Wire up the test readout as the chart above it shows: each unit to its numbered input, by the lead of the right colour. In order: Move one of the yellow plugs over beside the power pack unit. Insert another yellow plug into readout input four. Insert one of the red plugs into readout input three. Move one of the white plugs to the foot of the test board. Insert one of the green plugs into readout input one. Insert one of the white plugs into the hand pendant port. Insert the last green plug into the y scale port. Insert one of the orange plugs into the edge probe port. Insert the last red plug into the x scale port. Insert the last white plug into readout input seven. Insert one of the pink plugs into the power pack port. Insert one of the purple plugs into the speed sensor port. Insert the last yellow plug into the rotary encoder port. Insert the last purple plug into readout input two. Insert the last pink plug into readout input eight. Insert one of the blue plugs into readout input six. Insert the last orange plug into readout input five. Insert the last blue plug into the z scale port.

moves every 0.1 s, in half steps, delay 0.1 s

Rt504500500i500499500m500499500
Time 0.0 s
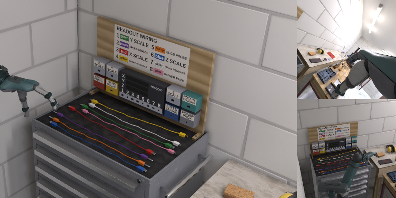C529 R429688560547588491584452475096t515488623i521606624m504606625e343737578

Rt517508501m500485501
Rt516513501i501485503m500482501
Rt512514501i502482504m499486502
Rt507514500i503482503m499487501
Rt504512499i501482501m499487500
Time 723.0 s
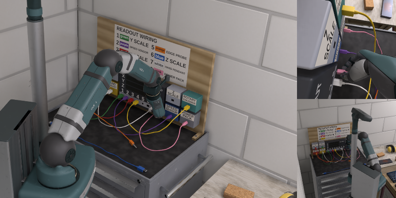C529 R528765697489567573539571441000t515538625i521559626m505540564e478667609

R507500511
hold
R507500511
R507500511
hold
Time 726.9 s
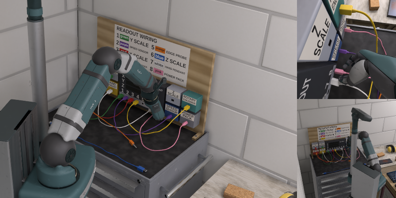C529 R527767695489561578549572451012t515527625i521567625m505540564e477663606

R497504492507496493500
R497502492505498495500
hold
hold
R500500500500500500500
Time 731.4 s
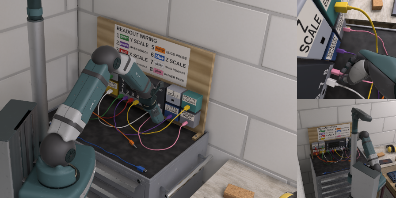C529 R527768694490559580553572455000t515531625i521547621m505540564e477662606

Rt501511497i499495496
Rt501513497i499493496
Rt502514496i499490494
hold
hold
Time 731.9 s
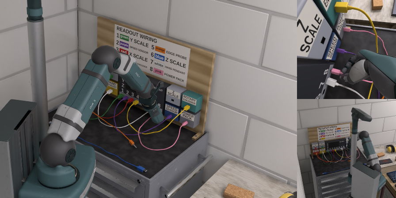C529 R526769694490559580553572455000t515533625i523546619m505540564e477662606

hold
hold
R502498502
hold
R503496504t500501499i497497498
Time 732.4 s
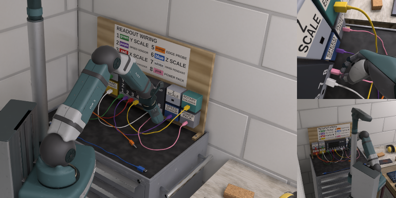C529 R526768694490559580553572454000t515533625i524545619m505540564e477662606

Rt500502499i496494497
R503496504i496492495
R503498504t502505499i497491495
R503500504t504508499i498492495
R503500506t505512498
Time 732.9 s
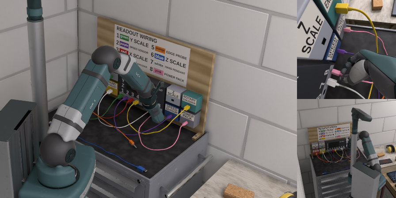C529 R527768694490559580553572455000t513529625i521542618m505540564e477663606

R503498506
R505498507
R505498509t504508498i500502501
Rt506510497i500503501
R505500509t507513496i500503501
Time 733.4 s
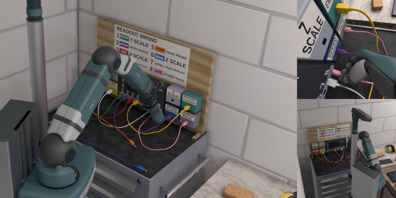C529 R527768694489559580553572455000t513531625i521544618m505540564e477663606

Rt509514496i499502501
Rt509514496i499499500
Rt510513497i499496499
R505500507
hold
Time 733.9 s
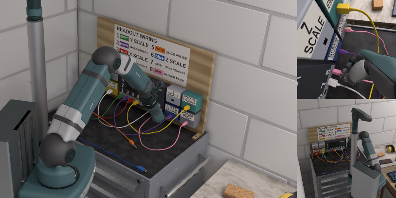C529 R527768695490559580553572455000t514533625i519546619m505540564e477663606

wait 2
R505498507
hold
R505498509
R505498509
R507498509
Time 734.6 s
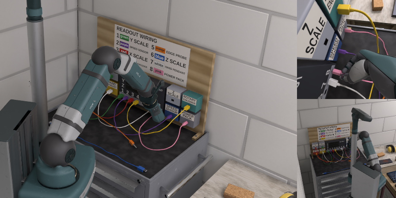C529 R527767695489559580553572455000t515534625i519547620m505540564e477663606

R509498511
hold
R507500511
R507500511
hold
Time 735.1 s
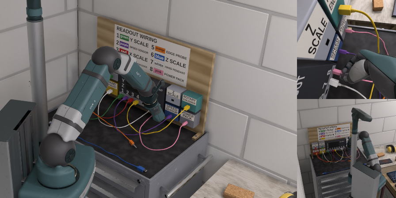C529 R528767695489559580553572455000t516534625i519547620m505540564e477663606

R509500511
hold
hold
Rt499501499i501493496
R510502513t498500499i501490494
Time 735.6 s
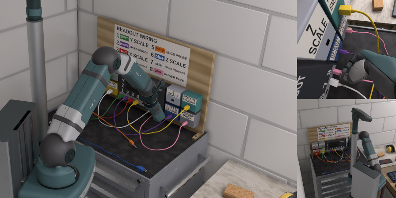C529 R528767695489559580553571455000t516534625i519547620m505540564e477663606

R510502515t498500499i501490494
R510500515t499504499
Rt500508499i500494497
Rt502512498
R510496517
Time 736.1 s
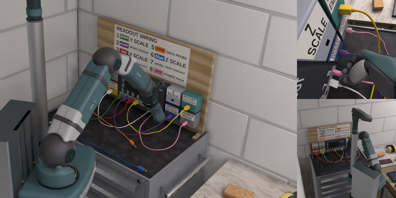C529 R528768695489559580553571454000t514530625i521543617m505540564e478664607

hold
Rt503509498
Rt504513496
Rt506517495i499498499
R506496515t507520494
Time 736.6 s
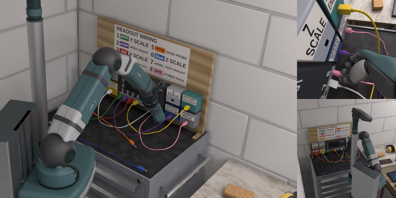C529 R528768695490559580553572454000t513528625i521541616m505540564e478664607

R502496512t507519495
R501496508t508518495
R501498506
R500498504
R498498502
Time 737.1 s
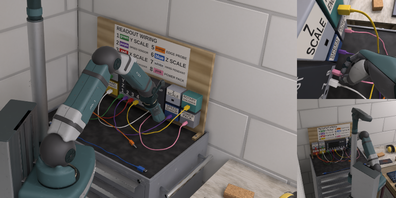C529 R528767695490559580553572455000t516530625i523543617m505540564e477663606

R498500502
R498500502
Rt498505499
Rt497507499
Rt496509498i498496498
